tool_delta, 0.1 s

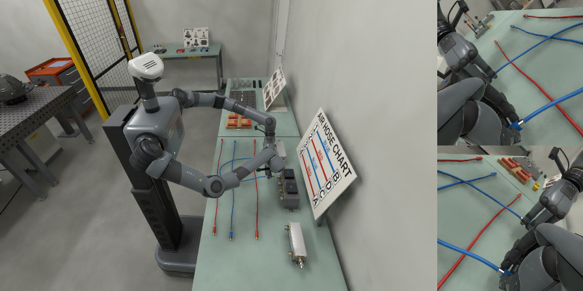R 218 951 844, 1 100 0, 6 0 100, 7, tips 16 34 123, 24 57 125, 6 57 124, -13 42 57. L 233 955 1006, 1 100 -1, 15 1 99, 7, tips 16 -35 123, 25 -59 125, 6 -59 125, -14 -43 56. Base. Camera 1012, -5 64 77, 100 8 0

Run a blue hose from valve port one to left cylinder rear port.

R495497501500500501493t507539479i498478490m500481489r500499501 L493498497500502498493t508461479i498520490m500521488r500500500 B500500500
